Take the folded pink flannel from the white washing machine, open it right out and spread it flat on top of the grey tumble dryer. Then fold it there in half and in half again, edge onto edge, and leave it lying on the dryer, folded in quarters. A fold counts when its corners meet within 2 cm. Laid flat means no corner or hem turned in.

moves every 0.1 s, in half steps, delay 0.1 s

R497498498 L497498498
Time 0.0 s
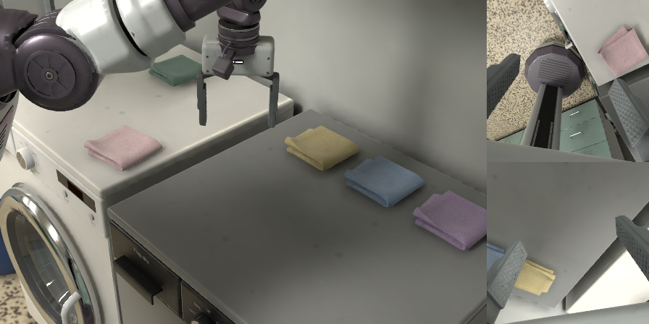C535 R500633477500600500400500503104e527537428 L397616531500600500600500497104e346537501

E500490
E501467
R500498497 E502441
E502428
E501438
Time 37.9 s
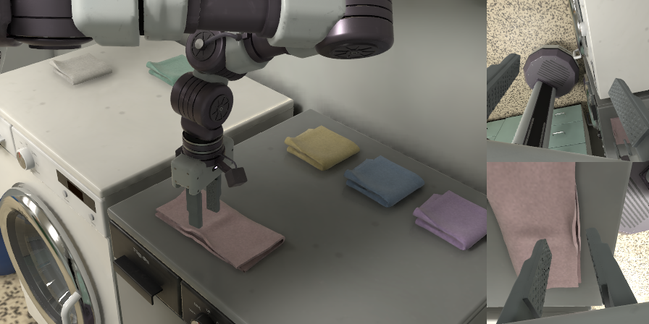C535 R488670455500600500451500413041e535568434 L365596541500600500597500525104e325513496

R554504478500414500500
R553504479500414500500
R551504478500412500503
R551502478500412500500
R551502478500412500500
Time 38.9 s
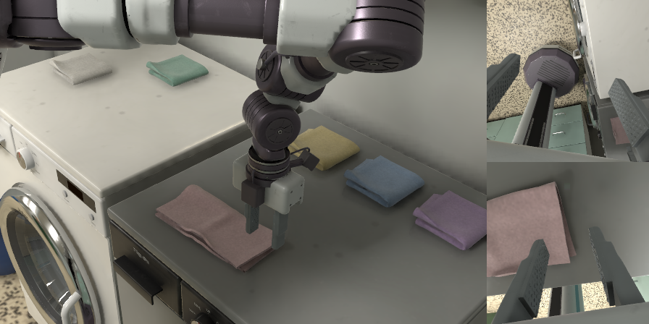C535 R512673446499600499575500434046e536559408 L365596541500600500597500525104e325514496

hold
R498498499
hold
R494516501500502500500
R488548506500508500500
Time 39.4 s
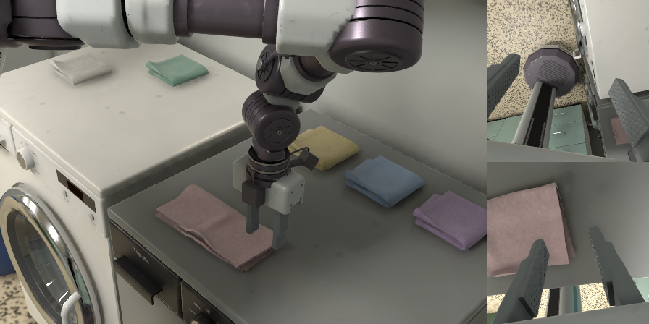C535 R512673446500600500575500433046e537560408 L365596541500600500597500525104e325514496

R487560510500510500500
R492546507
R496520502
R497506498
hold
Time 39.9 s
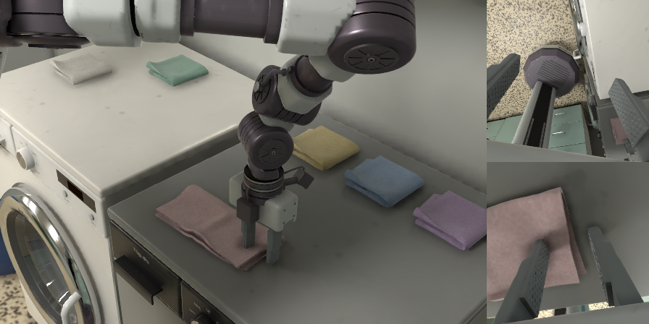C535 R510682448500600500572500430045e537563416 L365596541500600500597500525104e325514496

hold
hold
R496506499498500499493
R494510501498500499483
R492512501
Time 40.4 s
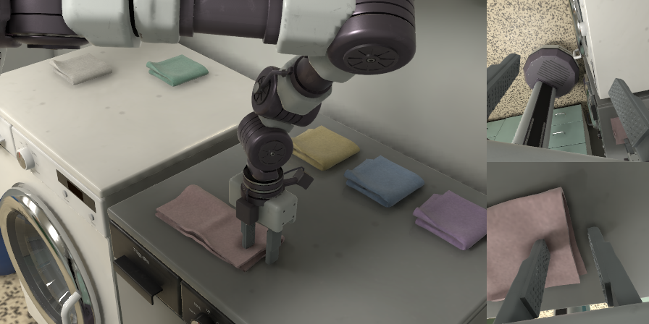C535 R510683448500600501571501430037e537564417 L365596541500600500597500525104e325514496

R494512501498500499482
R494510501
R494508501498500499490
R494510501
R494510501498498499493
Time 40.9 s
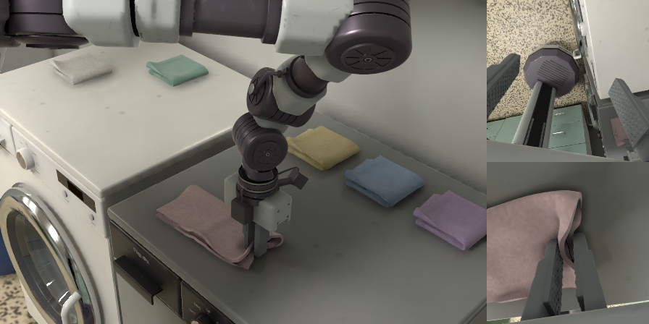C535 R508684450500600500571501430012e537565420 L365596541500600500597500525104e325514496

R493510502498498499494
R493510502498500499495
R493510502
hold
hold
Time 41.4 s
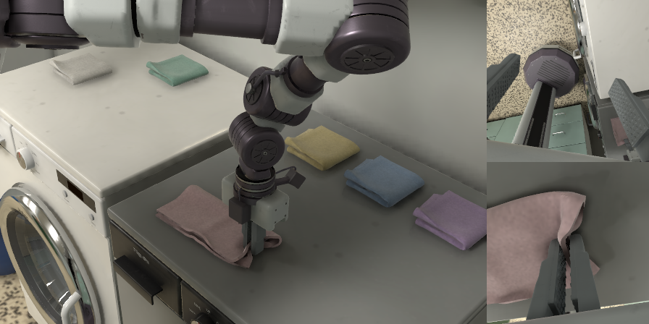C535 R507684450500600500571500430008e537566422 L365596541500600500597500525104e325514496

R494506501
R491486506
R486462509
R478442516
R469434525
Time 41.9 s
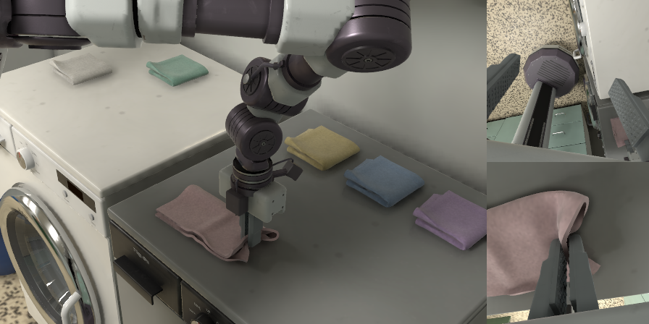C535 R505678453500600500572500430006e537565420 L365596541500600500597500525104e325514496

R462434531
R459440535
R459450539497500498500
R456458542495500494500
R453466543490500490500e476510624
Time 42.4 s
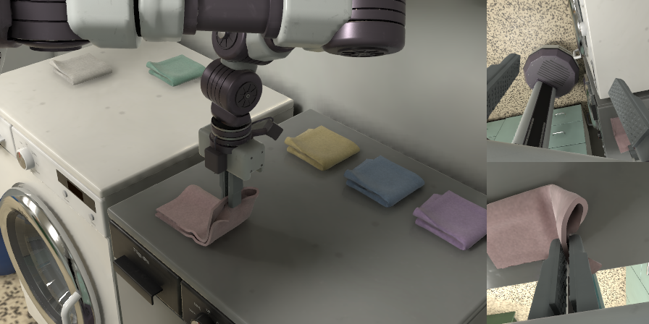C535 R496665462501600498572498430006e536565431 L365596541500600500597500525104e325514496

R456472540488500486500e469498636
R473482527
R488492509495500494500
hold
R500498493
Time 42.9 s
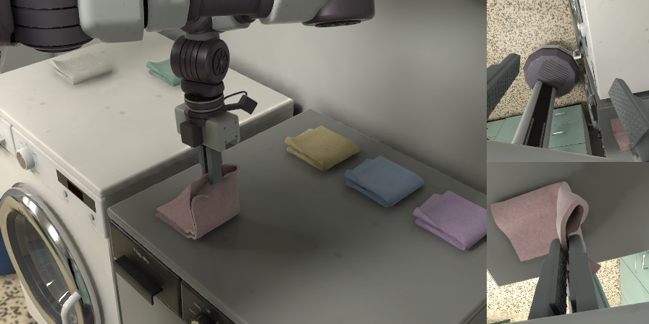C535 R490661468508599492571489431006e531565449 L364596541500600500597500525104e325513495

hold
hold
hold
hold
hold
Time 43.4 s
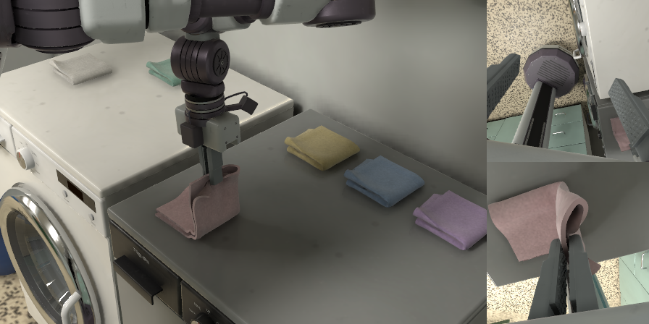C535 R490661467508599492571489431006e531565449 L365596541500600500597500525104e325514496

R495500496497500498500
R480512500484500485500
R461524506468502469500e397520680
R451536519461502461500e355520706
R455544531466500462500e343518672
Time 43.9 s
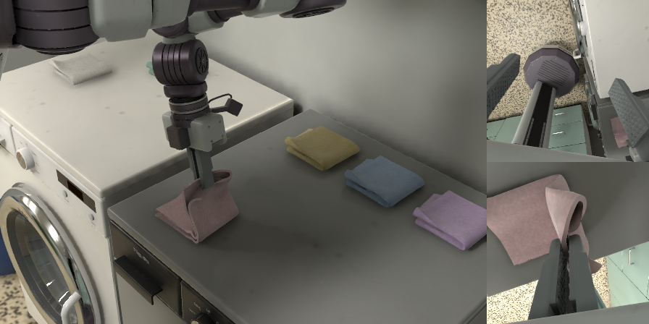C535 R485666469523594475567466434006e515568476 L365596541500600500597500525104e325513496

R465548527474500471500e361522621
R477546518483500480500e390524578
R487544508488500486500e416520550
R490544507490500490500e429528535
R491532508495498494500
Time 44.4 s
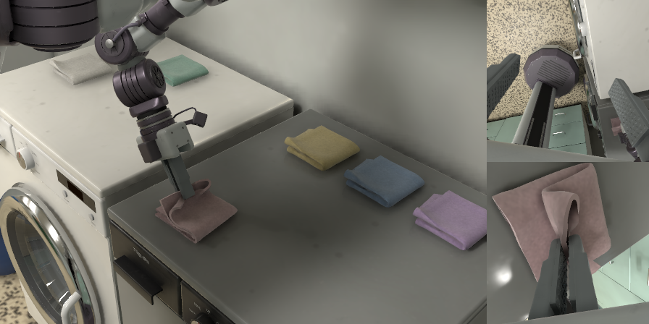C535 R479678474539583460559444441006e489574496 L365596541500600500597500525104e325513495

hold
hold
R500498497
hold
hold
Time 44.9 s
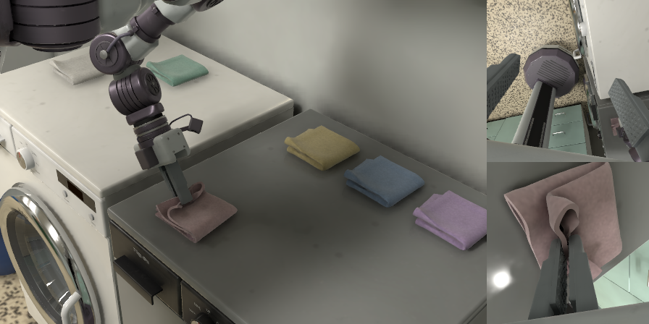C535 R478680475540582460559443442006e486576497 L364596541500600500597500525104e325513495

hold
hold
R502500497
hold
hold
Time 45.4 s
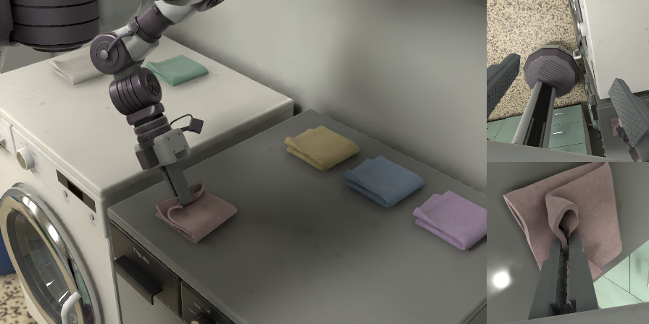C535 R479680474540582460559443442006e487576497 L364596541500600500597500525104e325513495

R500498497
hold
R501490498502500501500
R507464498505502506500
R516440495513502512500
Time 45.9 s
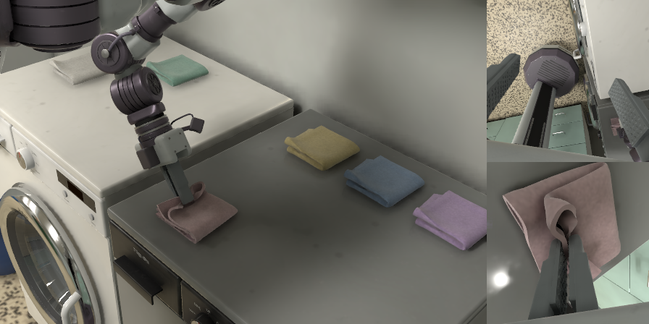C535 R479677474539583461559445441006e489573496 L364596541500600500597500525104e325513495

R523430485520502520500
R525434476525500523500
R523440475525500526500
R518450479521500523500
R510470487512500514500
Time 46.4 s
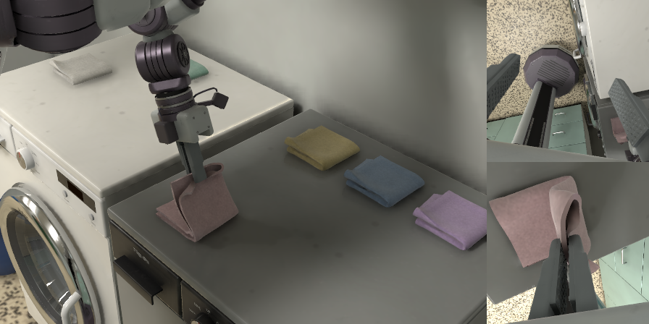C535 R485662470521595478567470433006e515558477 L365596541500600500597500525104e325513495

R501488496505500504500
hold
hold
hold
hold
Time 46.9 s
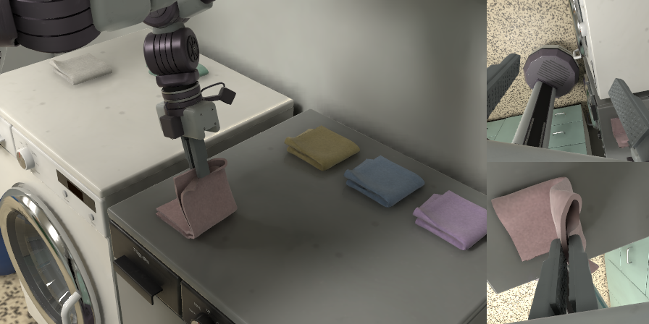C535 R485661470520596480568472432006e517557474 L364596542500600500597500525104e325514496

hold
R499498494
hold
hold
hold
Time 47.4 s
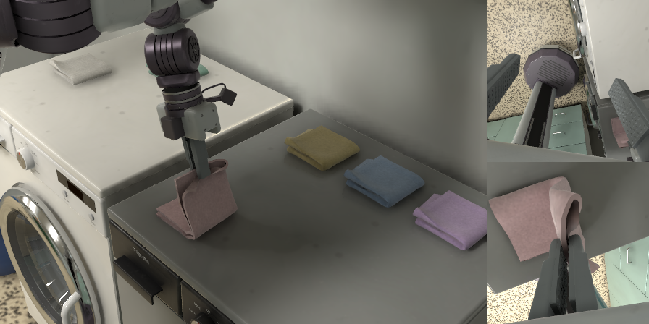C535 R486661470520596480568472432006e517557474 L365596541500600500597500525104e325513496

hold
R483516513493500492500
R470534527483500483500e408528594
R461548533475500477500e374542613
R464550528475500474490e379552590
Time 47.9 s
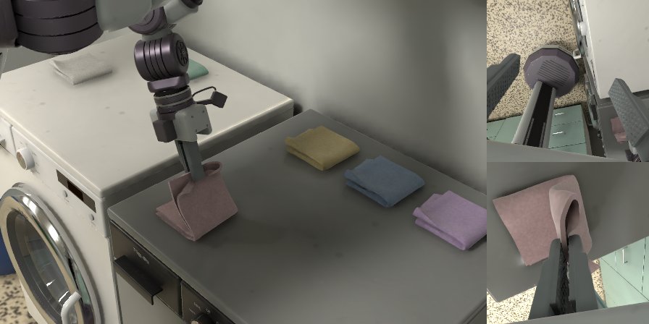C535 R481666474529591471564459435006e503562488 L365596541500600500597500525104e325513496

R474550518480500480500e400558561
R484546508488500486500
R493544502492500491500
R493540502493500492500
R495526504
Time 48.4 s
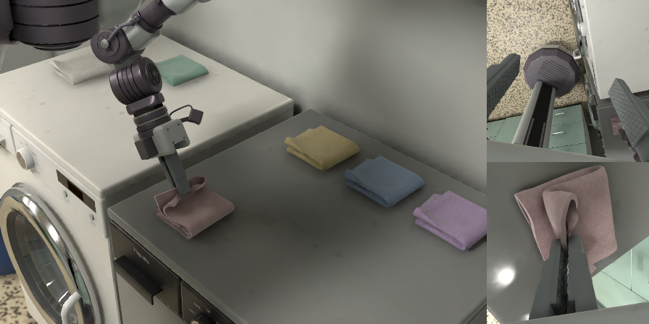C535 R477678477539583459558444441005e486574498 L365596541500600500597500525104e324513496

R496510502
hold
hold
hold
hold
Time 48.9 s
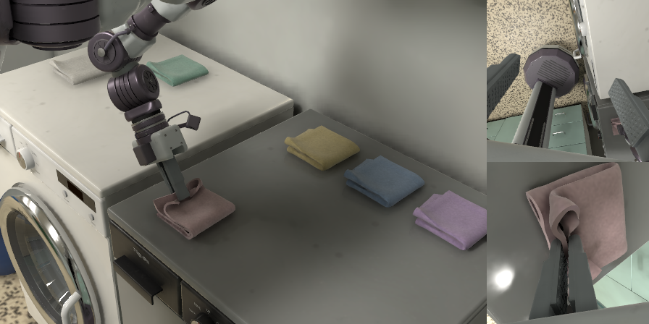C535 R477680478540582459558443442005e484576498 L364596541500600500597500525104e325513496

hold
R500498500
hold
R500498500
hold
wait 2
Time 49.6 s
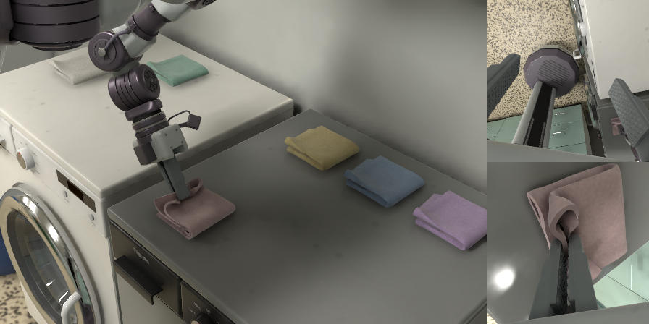C535 R477680478540582459558443442005e484575498 L365596541500600500597500525104e325513496

R501494496500500500510
R502490494500500500522
R505488494
R501486496501500498522
R492476504e483476513
R481466516500498500511e470460520
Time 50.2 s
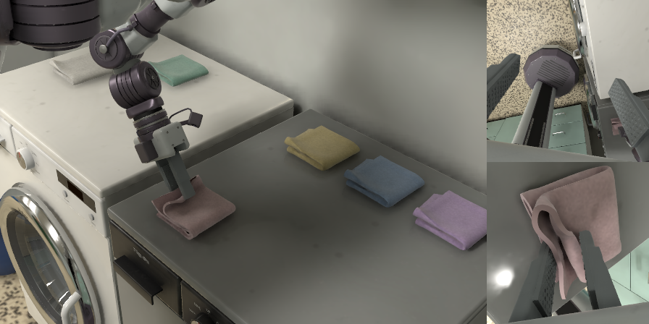C535 R477677477540582460558443441035e485573498 L365596541500600500597500525104e325513496

R471456526e463458523
R469450529500500500512
R487448525510500510500
R513448512519500519518
R536448502525500526500
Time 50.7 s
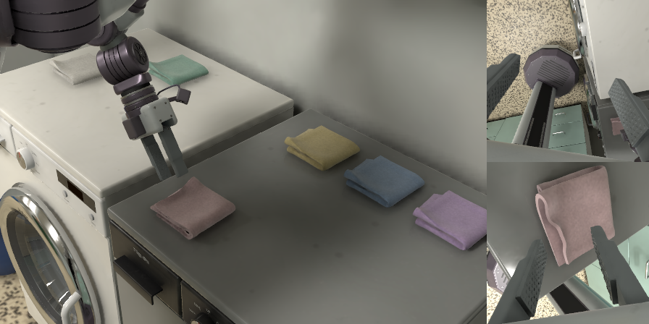C535 R473666484537585463560448440054e488560498 L364596542500600500597500525104e325513495

R548454496527500527517
R573460489525498526500
R593470482524498525515
R605474476522500524500
R607476472522500524515
